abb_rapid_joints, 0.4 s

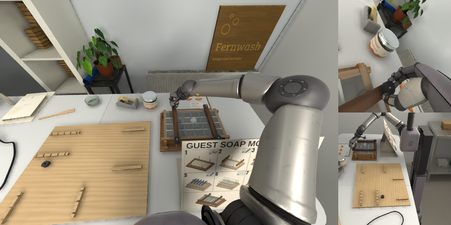R joints 129 29 36 95 103 27 -146, 585 -85 103, 0 0 -100, 92 38 0, 19, tips 12 24 104, 21 56 105, 6 55 104, -8 34 52. Torso joints 842. Base. Head -6 49. Camera 129 -10 562, 66 -6 -75, -10 -100 0
MoveAbsJ [129.3,29.3,36.5,94.6,103.0,27.5,-145.9], vmax, fine, tool0;
g_MoveTo 19.4;
Set_thumb [12.4,23.8,103.9];
Set_index [20.7,56.4,105.0];
Set_middle [5.7,55.2,104.4];
Set_ring [-8.1,34.2,51.6];
Set_torso [841.9];
Set_base [0.0,0.0,0.0];
Set_head [-5.6,48.7];

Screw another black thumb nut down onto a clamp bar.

MoveAbsJ [134.9,18.1,28.2,96.8,94.7,28.9,-111.4], vmax, fine, tool0;
g_MoveTo 4.4;
Set_thumb [15.3,44.6,95.9];
Set_index [19.1,45.7,102.0];
Set_middle [5.2,45.5,100.6];
Set_ring [-8.1,34.2,48.9];
